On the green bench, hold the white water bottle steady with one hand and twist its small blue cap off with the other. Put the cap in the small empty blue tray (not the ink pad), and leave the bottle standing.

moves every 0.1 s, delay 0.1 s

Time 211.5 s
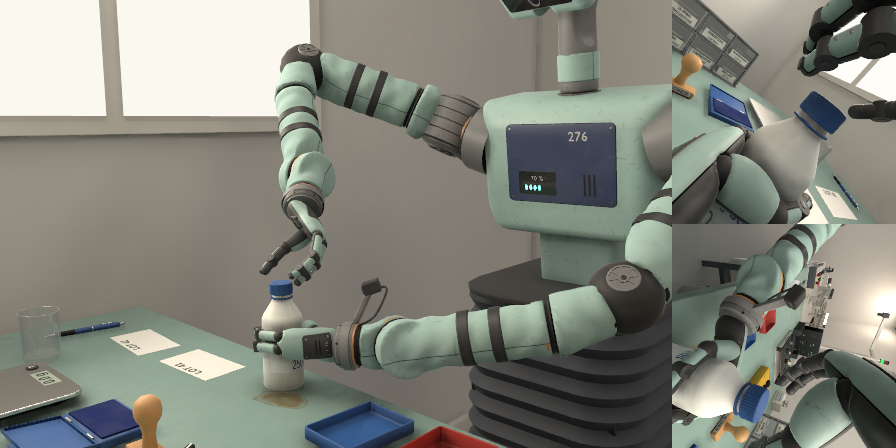C508 R480550474442563448566498425058t513504605i520575605m505575605e485472568 L474574480439506579579497561018t517479601i518446600m504452600e589554448

R500497495511535481500e518470462
R499497495509537478500e516479468
R499496496505538477500e510488478
R499497497502538477500e503499488
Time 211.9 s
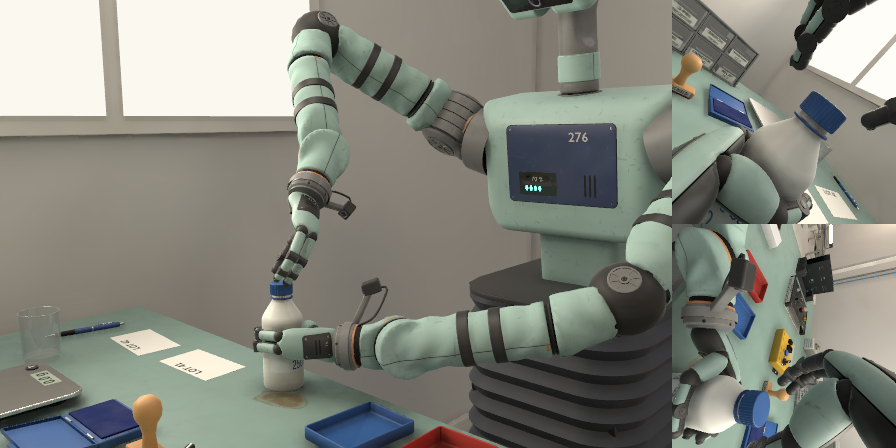C508 R479550474451587492513499401058t513504605i520575605m505575605e491460553 L474574480439506579579497561018t517479601i518446600m504452600e589554447

R498498498498537476500e494510499
R497498499494537476500e487519508
R497498500492538479500e487519510
R498500501491538483500e493512503
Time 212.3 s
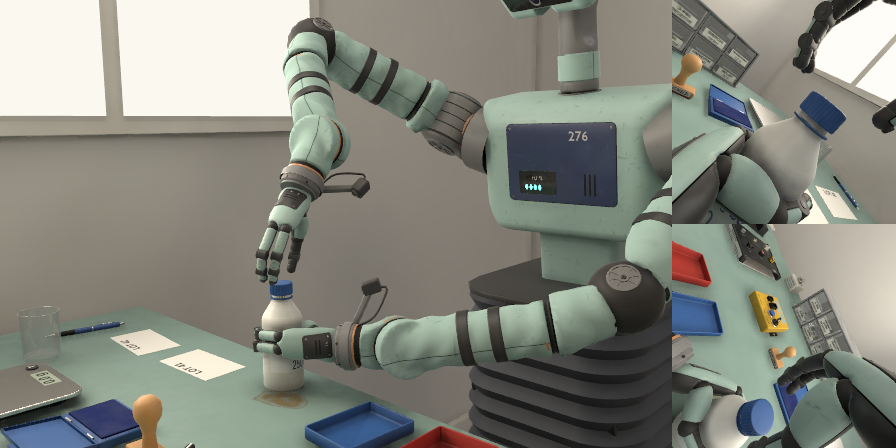C508 R479550474482598507462499407058t513504605i520575605m505575605e490463553 L474574480439506579579497561018t517479601i518446600m504452600e589554448

R499500500493540490500e502501488
R500500499497542497500e510492471
R501502499499543501500e513493461
R501505499500544501500e513500460
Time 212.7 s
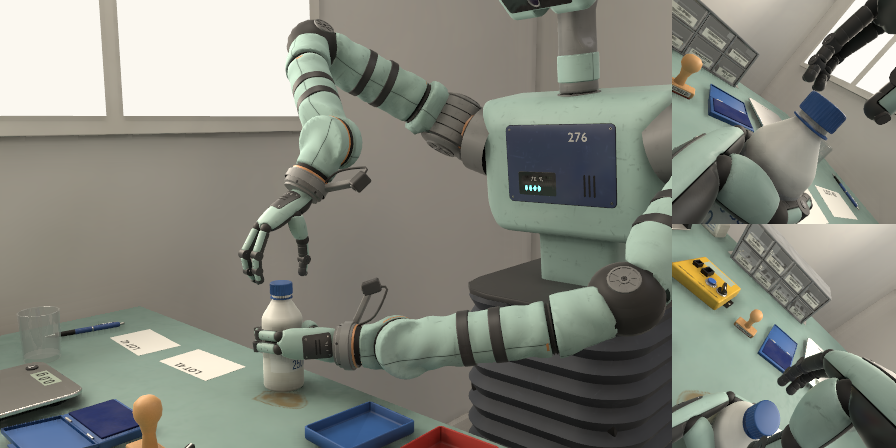C508 R479550474501600501415501447058t513504605i520575605m505575605e490464548 L474574480439506579579497561018t517479601i518446600m504452600e589554447

R500507500501544501500e515503458
R500508499501543501500e519502457
R500506499501541501500
R500506501501538501500
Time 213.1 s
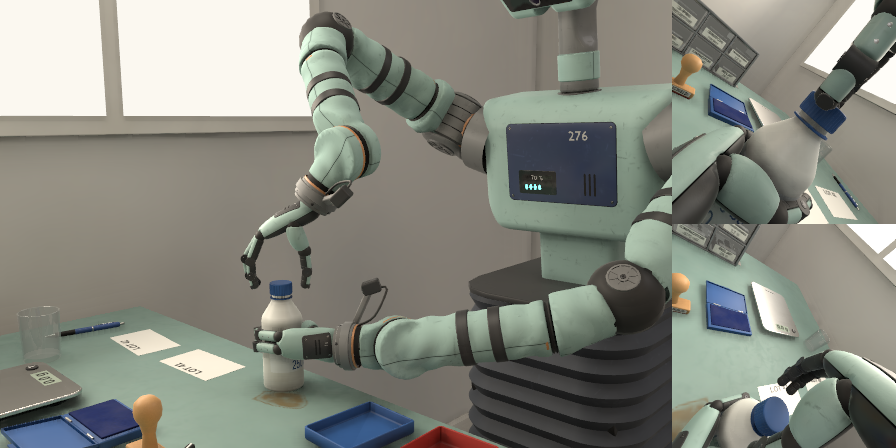C508 R479554474501600500402501520058t513504605i520575605m505575605e496464531 L474574480439506579579497561018t517479601i518446600m504452600e589554448

R500503501500531500500
R500501500500522500500
R500500500501512500500
R501499500500504500500
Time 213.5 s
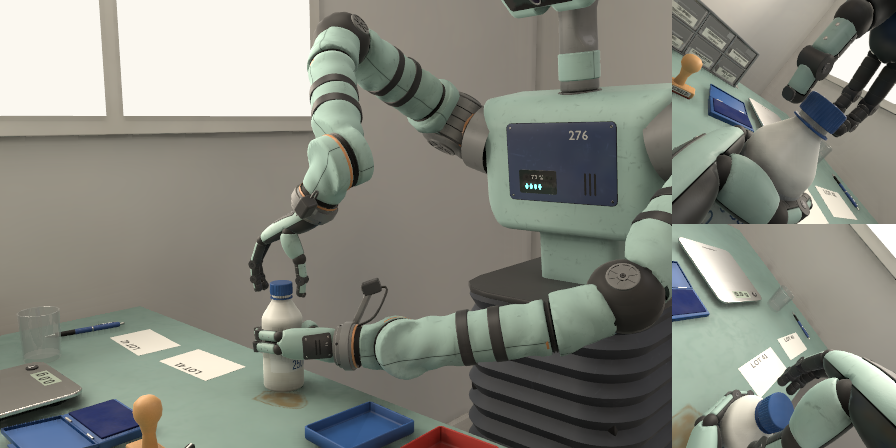C508 R479556475501600500418501557058t513504605i520575605m505575605e502466520 L474574480439506579579497561018t517479601i518446600m504452600e588553448

hold
hold
hold
hold
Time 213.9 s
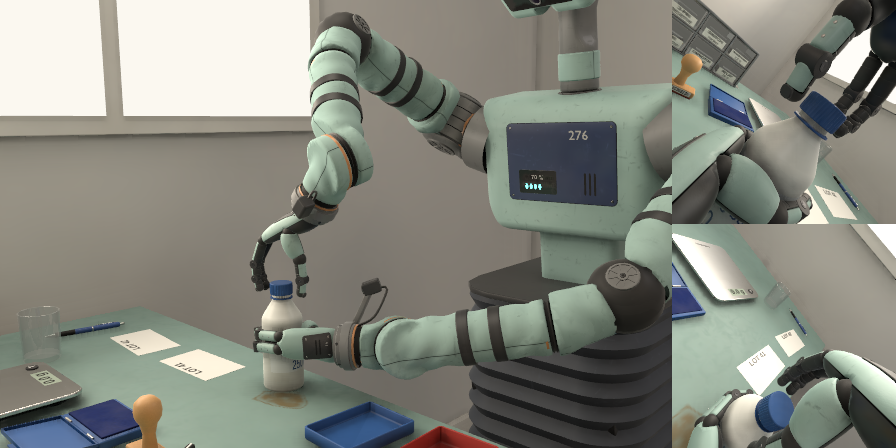C508 R479556475501600500420501560058t513504605i520575605m505575605e503466519 L474574480439506579579497561018t517479601i518446600m504452600e589553448

R499499500
hold
R499499501
hold
hold
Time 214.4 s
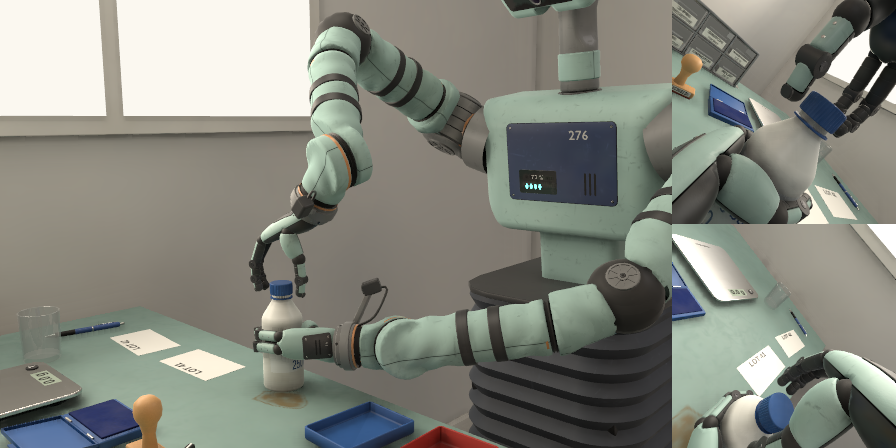C508 R479556475501600500420501560058t513504605i520575605m505575605e503466519 L474574480439506579579497561018t517479601i518446600m504452600e588553448

hold
Rt500503499i500495500m500495500
hold
Rt500503500i500495500m500495500
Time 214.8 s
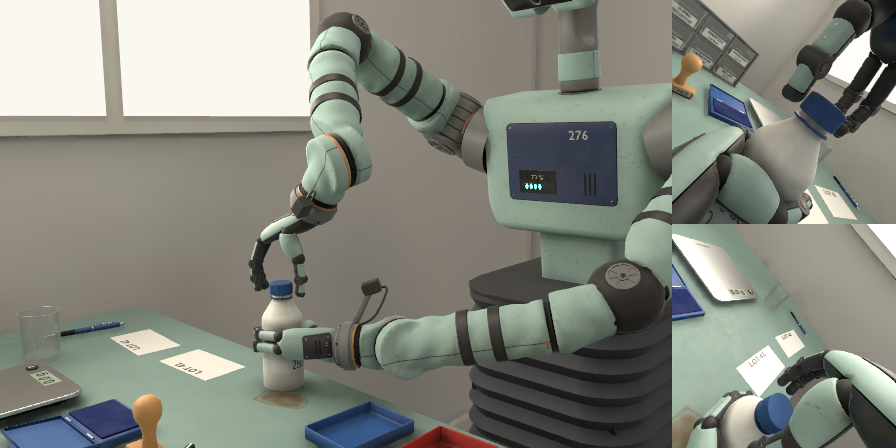C508 R479556475501600500420501560058t513504605i520574605m505575605e503466519 L474574480439506579579497561018t517479601i518446600m504452600e588553448

Rt500505500i500495500m500495500
Rt500505500i500495500m500495500
Rt500505500i500495500m500495500
Rt500504500i500495500m500495500
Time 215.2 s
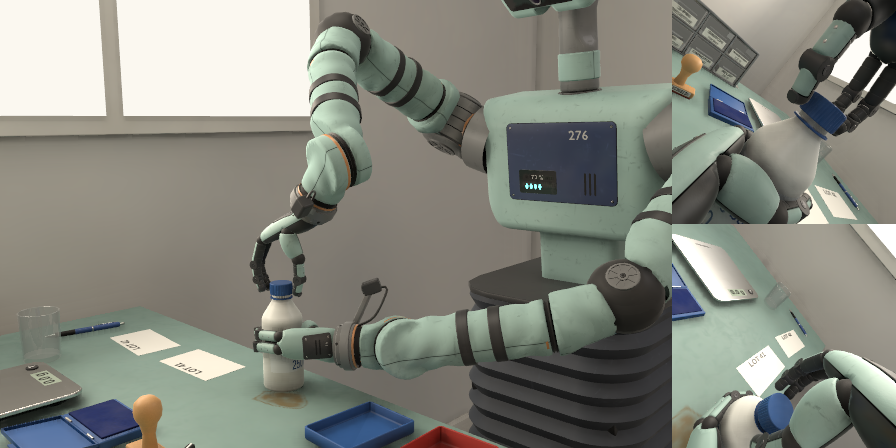C508 R479556475501600500420501560044t513510604i520567605m505567605e503466519 L474574480439506579579497561018t517479601i518446600m504452600e589553448

Rt500504500i500495500m500495500
Rt500504500i500495500m500495500
Rt500504500i500495500m500495500
Rt500504500i500495500m500495500
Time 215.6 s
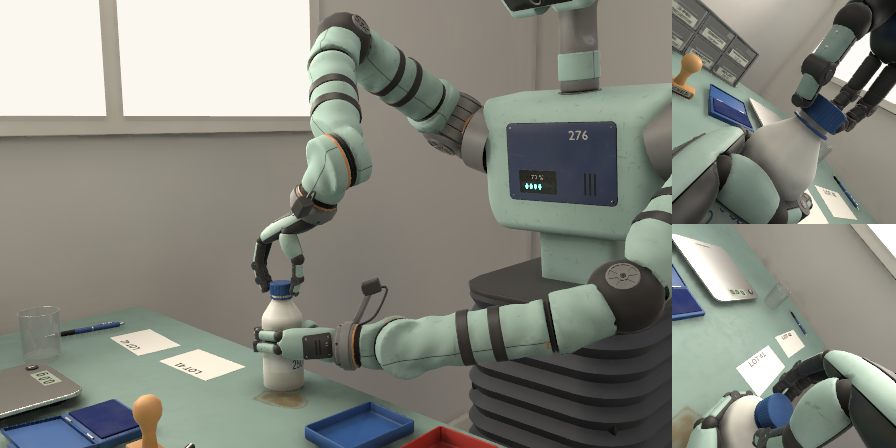C508 R479556475501600500420501560034t513515604i520561605m505561605e503466519 L474574480439506579579497561018t517479601i518446600m504452600e589553448

Rt500504500i500495500m500495500
Rt500504500i500499500m500501500
Rt500502499i500498499m500498499
Rt500510498i499495499m500494498
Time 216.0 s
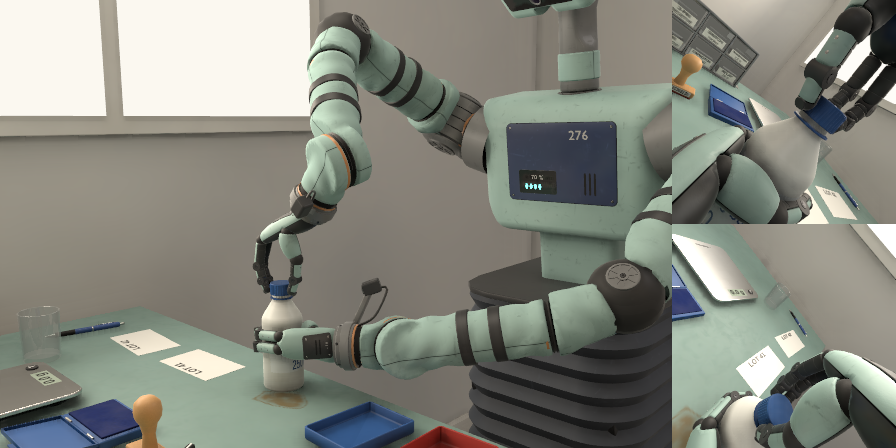C508 R479556475501600500420501560027t513518605i520557606m505558606e503466519 L474574480439506579579497561018t517479601i518446600m504452600e589553448

Rt501517496i499490498m500490497
R500499500500490500500t501519495i498489497m500490496
R500499500500470500500t501520494i498489496m499489496
R500499500500456500500t501518495i498491497m499490497
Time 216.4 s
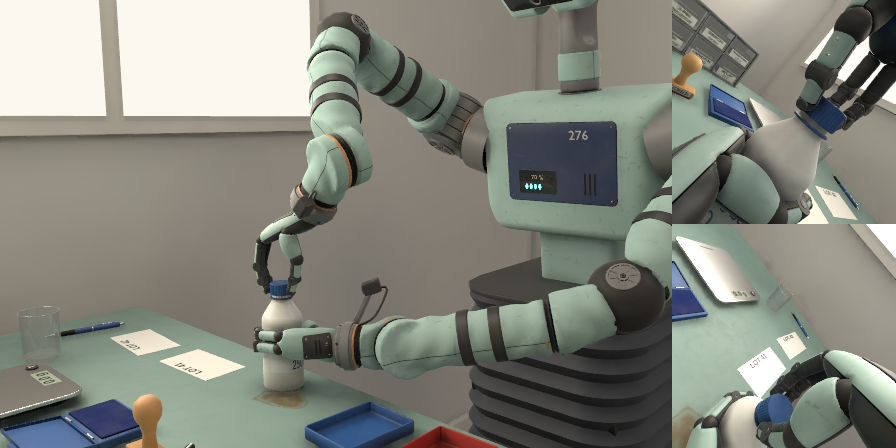C508 R479556475501600500416501554024t513520604i520556605m505557605e502466520 L474574480439506579579497561018t517479601i518446600m504452600e589553448

R501499500500451500500t501519495i499490498
R501499500500450500500t501520494i499490497
R500499501500450500500t500520494i499490497m501490496
R500499501499450499500
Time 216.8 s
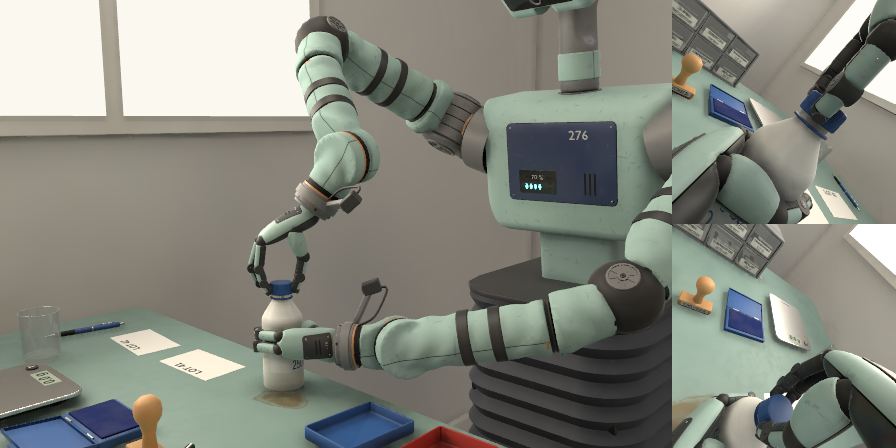C508 R479555474500600501401500486024t514520604i520555605m504557605e493466536 L474574480439506579579497561018t517479601i518446600m504452600e589553448

R499499501499450499500
R499499501499452500500e489510537
R500500501500455500500e496503524
R500500501500459499500e499500513
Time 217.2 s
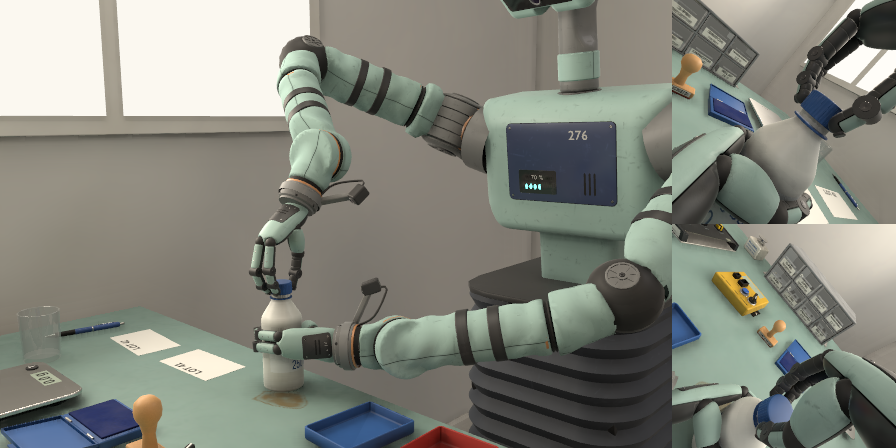C508 R479555474500600501438501422024t514519604i520554605m506556605e485471554 L474574480439506579579497561018t517479601i518446600m504452600e588553448

R499500501500463499500e497506510
R498500500499467500500e490523514
R498500500499469500500e486539518
R498501501500463499500e487546512
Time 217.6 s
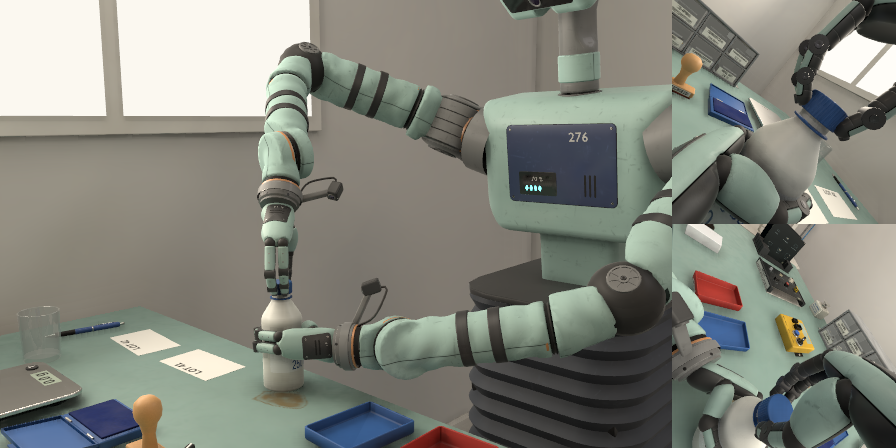C508 R479555474499600501491501400024t514519604i520555605m506556605e483475561 L474574480439506579579497561018t517479601i518446600m504452600e588554448

R499500500500455499500 Le501502502
R499500499499451499500
R500500499499450499500e496539474
R500499499500449499500t497520494e500543465
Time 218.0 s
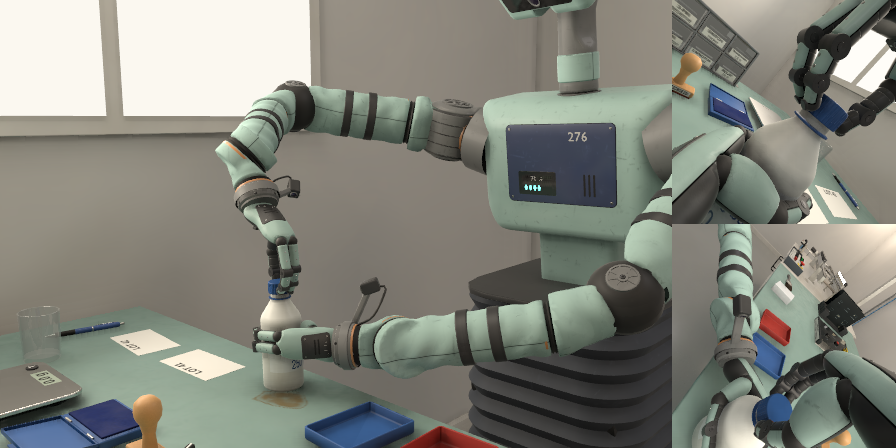C508 R479555474499600501553501415024t516520604i521555605m506556605e479492561 L474574480440506579579496561018t517479601i517446600m504452600e588553448

R499499499500450499500e505540457
R500500499500452499500e510529453
R501500499501454500500e514518452
R501498499501464501500e515517461
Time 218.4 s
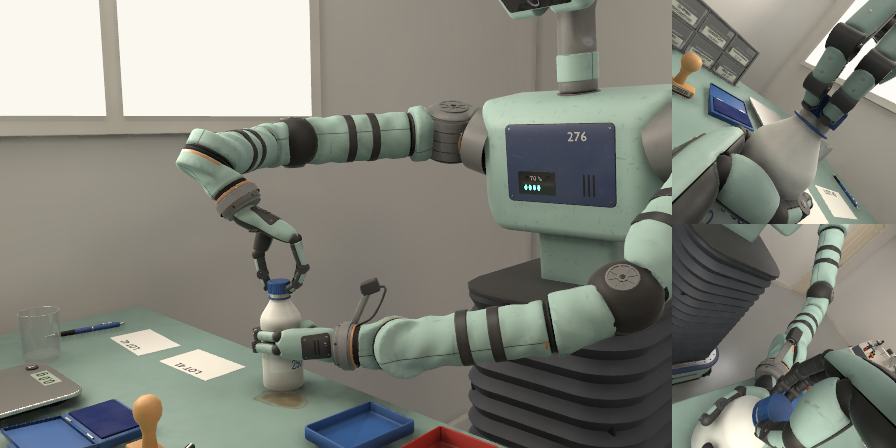C508 R479555474500600499594500466024t515520604i521555605m506557605e481507545 L474574480440506580580496561018t518479601i517446600m504452600e589554447

R500496498500483501500e510514478
R500494499500495500500e506510489
R500492500501499500500t499517496i498491498e505513491
R500492500t499518495e505513493
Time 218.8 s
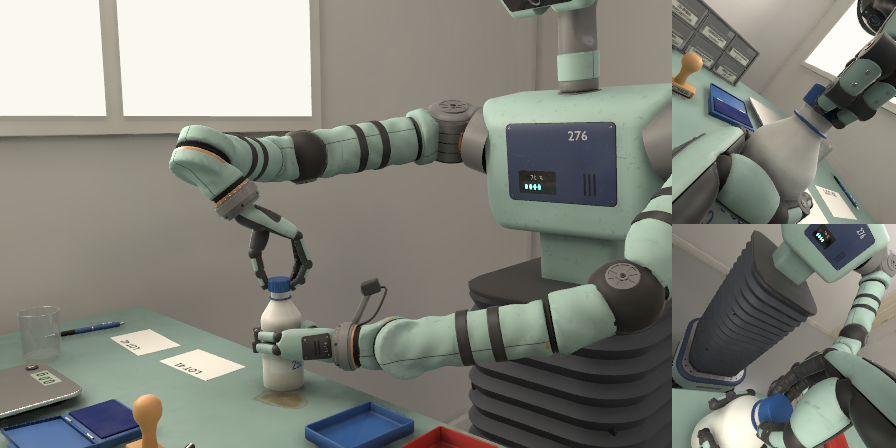C508 R479554474500600499600500508024t513520604i521555605m506558605e485513535 L474574480440505580580496560018t518479601i517446600m504452600e588553447

R500496499t500518495i498490497m499488496
Rt501517495i498492497m499489496
R501499500t502516495
Rt502514496i499494498m499491497
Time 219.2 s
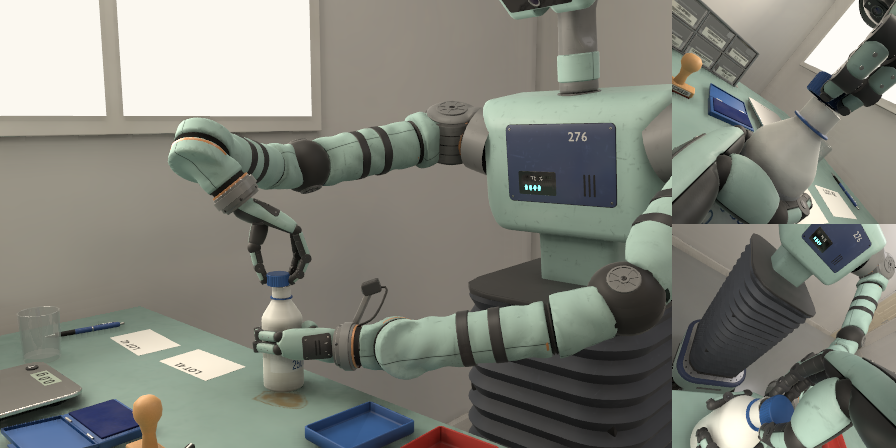C508 R479552474500600500600500508023t511520604i520554605m506558605e486516534 L474574480440506580580497561018t517479601i518446600m504452600e589554448

Rt502514497
hold
R502499500
R502498500
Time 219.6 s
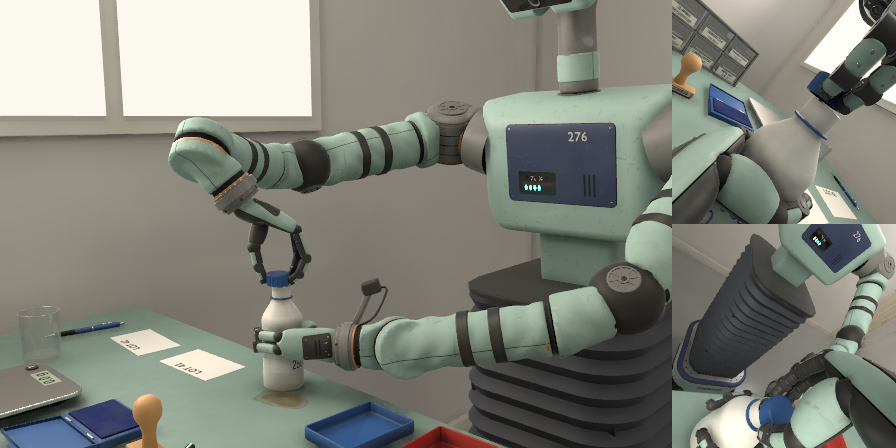C508 R479552474500600500600500508024t512519604i520554605m505557605e486516534 L474574480440506579579497561018t517479601i518446600m504452600e589554448

hold
hold
hold
R501497500500505500500 Lt501474491i500513497m500502499
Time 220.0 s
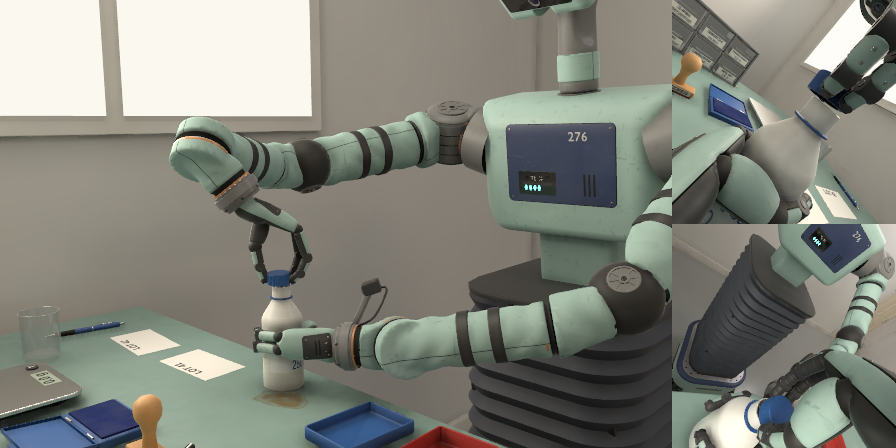C508 R480552474500600500600500508024t512519604i520554605m505557605e485516534 L474574480440506579579497561018t517479601i518446600m504452600e589554448

R502495500500510500500 Lt500497500i500501500m500501500
R502494499500514500500 Lt500501500i500499500m500499500
R503493497500516500500 Li499499500m500498500
R505493496500518500500 Lt499499499i499499500m500498500
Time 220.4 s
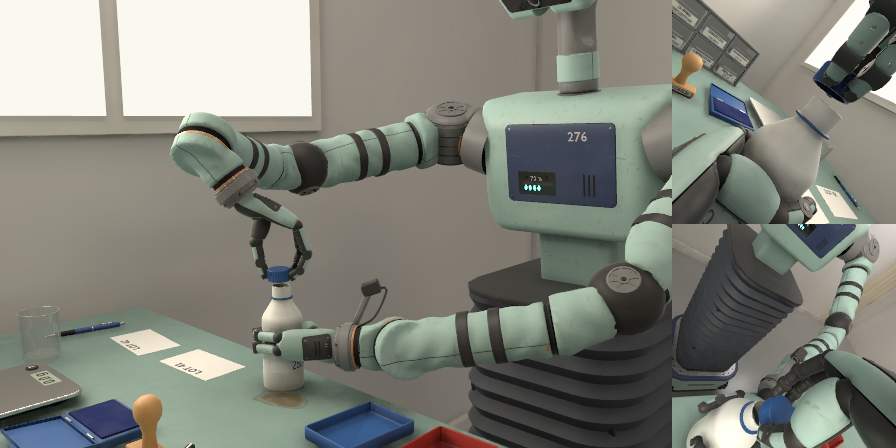C508 R480550473499600500600501491024t512519604i520554605m505557605e485517537 L474574480439506579579497561024t518484602i518443601m504451600e589554448

R506493496499518500500 Lt499499500i500499500m500497500
R507494494499518500500t502516496 Lt496507502i500489503m500484503
R507494492500518500500m500491497 L503499500t494515503i500478504m500478504
R508495492500518499500t502518495i498493498m500490497 L506498496t493522502i500471502m500475504
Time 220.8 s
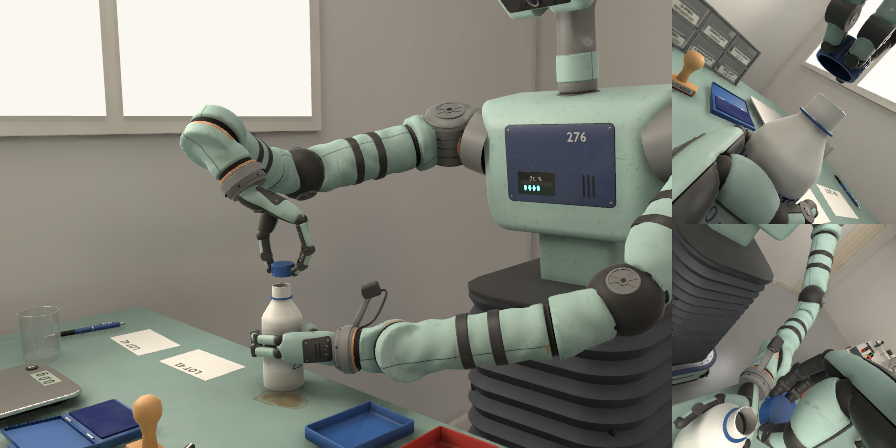C508 R482548471499600500593501464024t512520604i520554605m505557605e483520542 L474575480439505579579496561037t517488603i518436603m504441603e589554448

R509495491499518499500 L510495491t496522499i500470495m500478502
R510496489500517500500i499492498 L516493483t499513498i500487497m500483500
R510497488500517500500t502520494i499491498m500489496 L521491476t501505499i500499500
R510497487499518500500t501514497i499494499m501492497 L524489474i500505503m500495500
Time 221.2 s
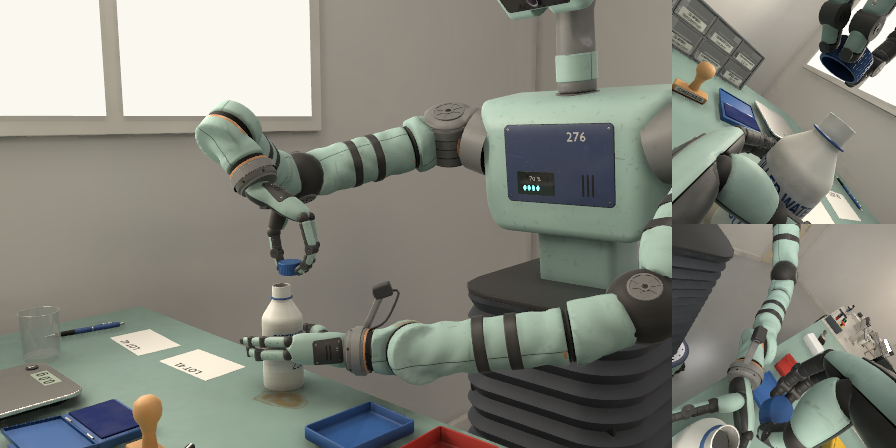C508 R485546466500600500580501440023t513520604i520554605m504557606e483522545 L479574474439505579579496561081t512510603i518406602m504414605e593555443

R510498487499518500500t502516495i499493498m501491496 L524488476
R510499488500518500500t502516496e503508498 L525488479
R510500487500518500500 L527488480
R512502487499517500500m499491497 L529486482
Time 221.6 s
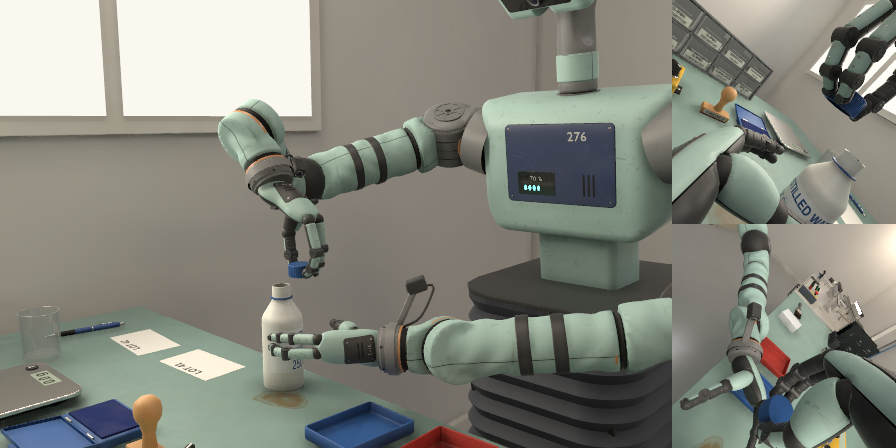C508 R489546460500600500559501420023t513520604i521554605m506557605e483524546 L489569463439505579579496561081t513511603i518411604m504411605e604554432

R512504487499517500500t501518495i498493498 L531485483
R512504486500518500500t501515496i498495498m500492497 L533484487
R511504486500518500500t501517496i498494498m500491497 L535486491
R511505485499518500500t501515496 L535488494
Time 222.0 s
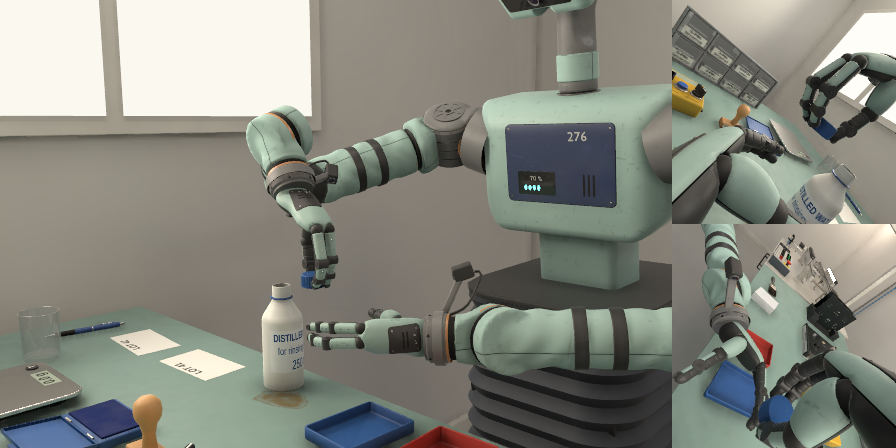C508 R493548453500600501535501406024t513520604i520555605m505557605e484526544 L503563455439505579579496561081t513511603i518411604m504411605e618553424

R512506485500518500500t501517495i499492498 L533490497
R512507487500517501500t501519494m500489496 L533490499
R511509488499517501500t501520494i499491497 L533490499
R509511488499518500500 L535491501
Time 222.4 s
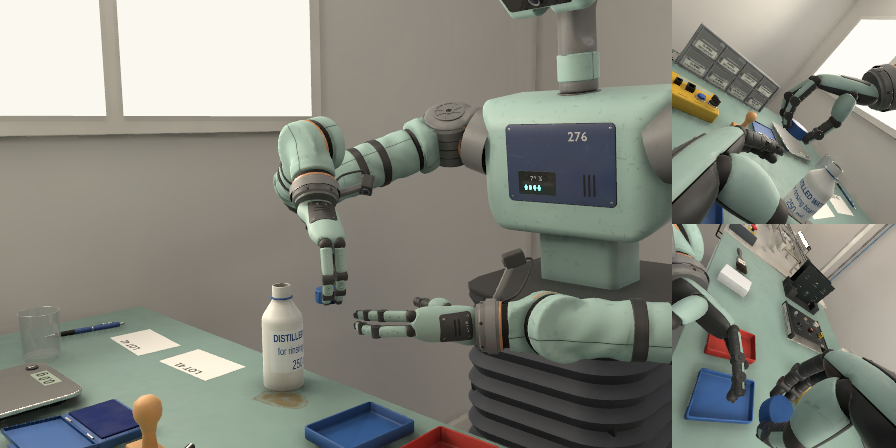C508 R498552447499600501508501400023t513520604i520554605m505557605e486527541 L518559453439505579579496561081t513511603i518411604m504411605e634553421

R508512488500518500500 L537492503
R509512489500518500500 L538492503
R509513490500518500500 L538493504
R508515492500518501500 L536493504
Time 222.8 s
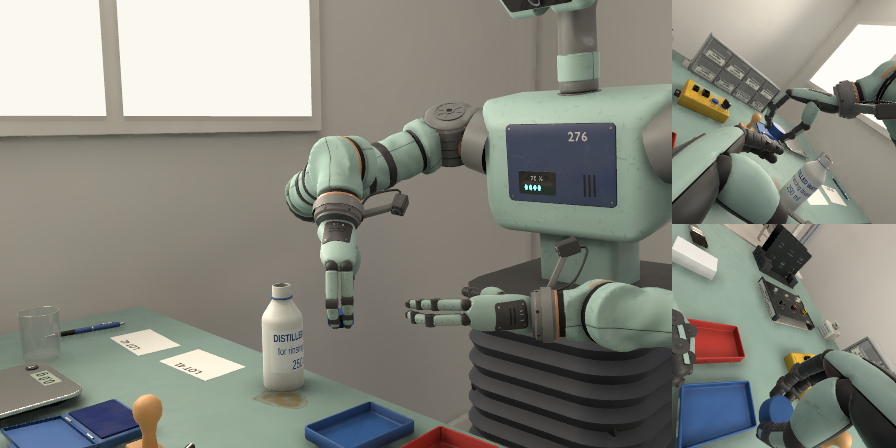C508 R501558441500600501480501402023t513520604i520554605m506557605e489529536 L535556454439505579579496561081t513511603i518411604m504411605e650552421

R507516493499518501500t501518495i498493498m499490496 L534493503
R506516493499518500500t501520494i498492498m499489496 L535493503
R506517493500518500500t501518495i499493498m500490496 L536493504
R505519493500517500500t501520494i499492498m500489496 L536494504
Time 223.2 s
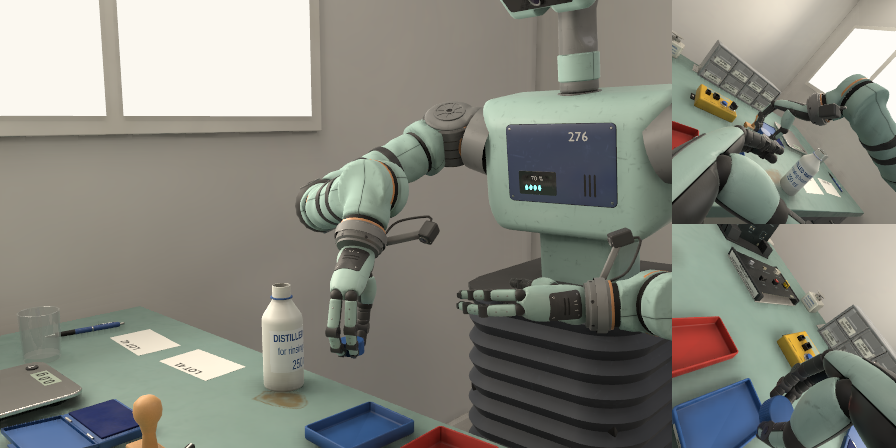C508 R504565438500600500457500410023t513520604i520554605m505557605e493533530 L549554454439505579579496561081t513511603i518411604m504411605e666546422

R504521495500517501500 L535494504
R503520497500517501500 L532493504
R502519499500515500500 L529493504
R501516500500512500500 L523494504
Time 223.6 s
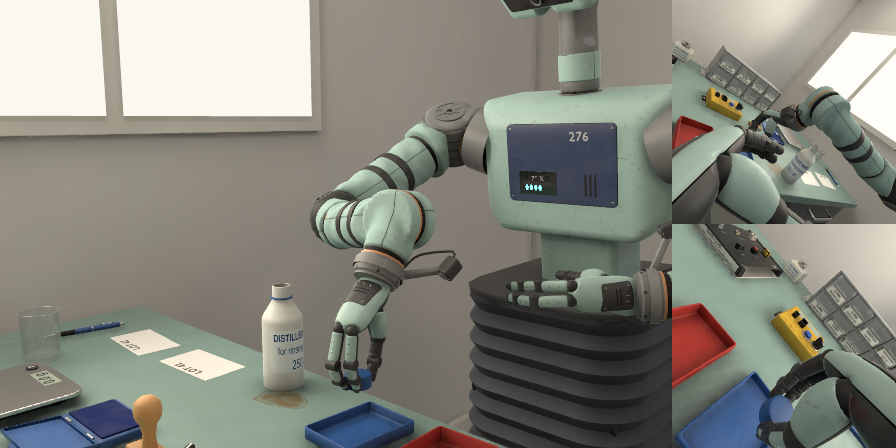C508 R506575435500600501432501427023t513520604i520554605m505557605e499538525 L566551456439505579579496561081t513511603i518411604m504411605e680536424

R500512501499509500500 L516496504
R500506501 L509498503
R500501501500501501500
hold
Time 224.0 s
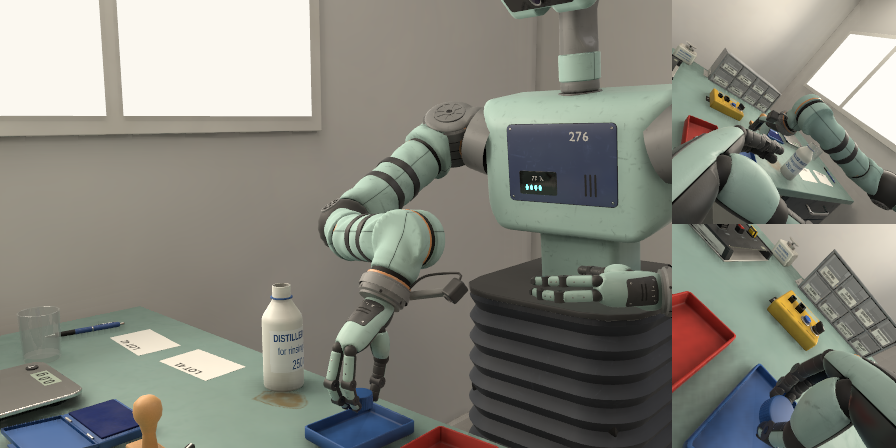C508 R506580435500600500425500434023t513520604i520554605m505557605e503541523 L572550456439505579579496561081t513511603i518411604m504411605e686529425

hold
hold
hold
R500498502 L499499502
R499498503
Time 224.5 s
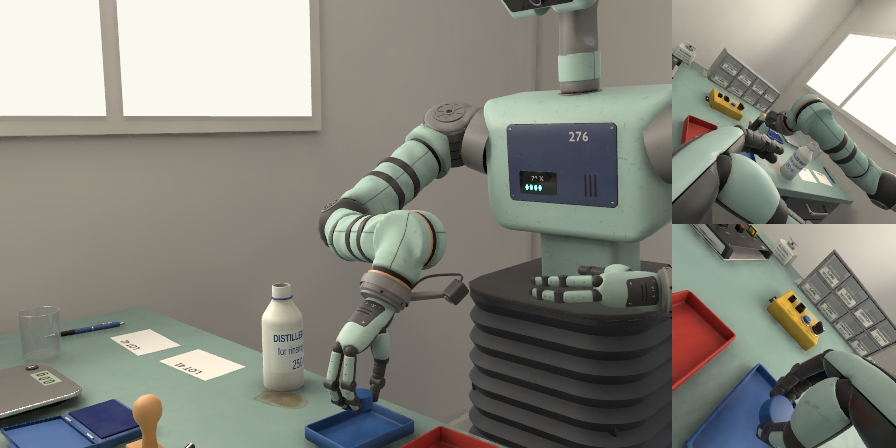C508 R506580435500600501425500434023t513520604i520554605m505557605e503541523 L572550456439505579579496561081t513511603i518411604m504411605e686528425

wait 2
L500498502
hold
R500502501
R501508501
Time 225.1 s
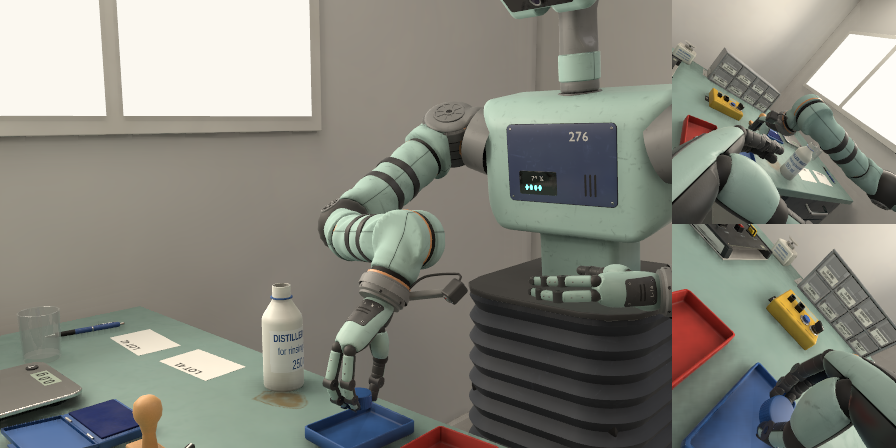C508 R505580435500600501425500434023t513520604i520554605m505557605e503541523 L572550457439505579579496561081t513511603i518411604m504411605e686529425

R501512501
R500514501
R500513501
R500509501
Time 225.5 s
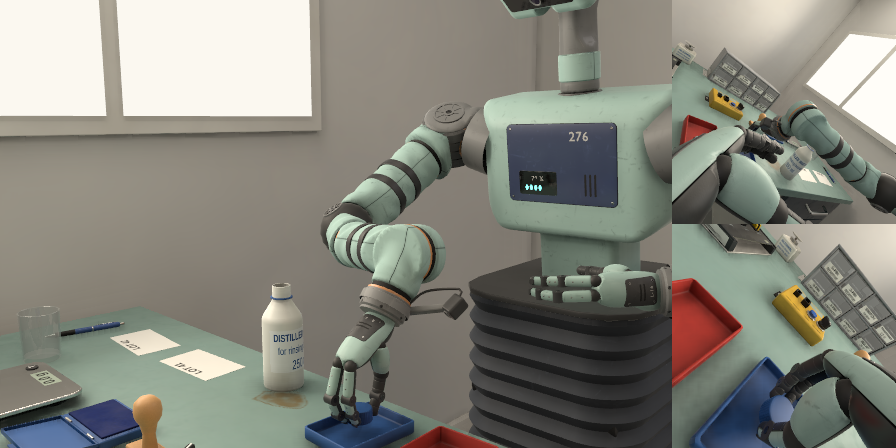C508 R506586435500600501425500434023t513520604i520554605m505557605e504543523 L572550457439505579579496561081t513511603i518411604m504411605e686529425

R500505502
Rt500520494
hold
hold
